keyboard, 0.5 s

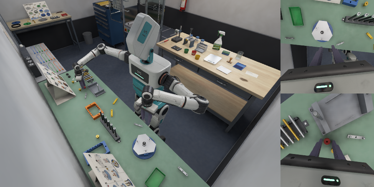R -608 1058 1157, 0 100 0, 8 0 -100, 43. L 41 822 568, 0 100 0, -82 0 57, 38. Base. Camera 1935, 0 71 70, 100 0 0

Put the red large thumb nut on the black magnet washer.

R> f10 x40
